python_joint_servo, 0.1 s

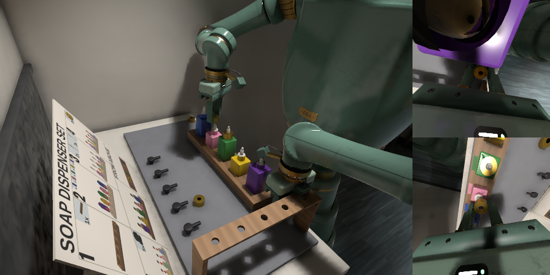R joints 50 46 -66 125 104 -123 -5, 341 -184 155, 1 0 -100, 88 48 1, 29. L joints 50 34 -89 111 -162 98 140, 310 120 27, 0 0 -100, -100 0 0, 29. Torso joints 452. Base. Camera 687 368 493, -42 -73 -54, -88 48 4
right.servo_j([0.878, 0.796, -1.148, 2.181, 1.815, -2.142, -0.091])
right.gripper.move(0.029)
left.servo_j([0.872, 0.599, -1.560, 1.944, -2.829, 1.716, 2.447])
left.gripper.move(0.029)
torso.move(0.452)
base.move(0.000, 0.000, 0.000)

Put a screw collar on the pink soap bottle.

right.servo_j([0.850, 0.795, -1.145, 2.185, 1.794, -2.134, -0.118])
right.gripper.move(0.019)
left.servo_j([0.873, 0.600, -1.560, 1.946, -2.829, 1.717, 2.447])
left.gripper.move(0.000)
